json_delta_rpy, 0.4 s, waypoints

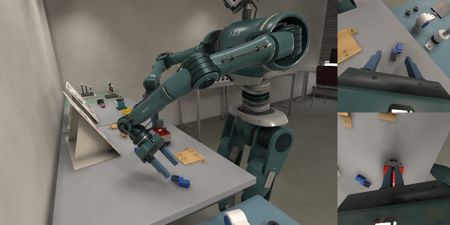R 424 -165 79, -1 -2 -100, -86 -51 2, 7. L 448 207 50, -56 42 -71, 60 80 0, 66. Base. Camera 584 782 421, -23 -93 -28, -96 26 -7

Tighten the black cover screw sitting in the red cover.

{"right": {"position": {"x": 0.1, "y": 0.0, "z": 0.0}, "rotation": {"roll": 0.2, "pitch": 0.1, "yaw": 0.0}, "grip": 0.20}, "left": {"position": {"x": -0.1, "y": 0.0, "z": 0.2}}}
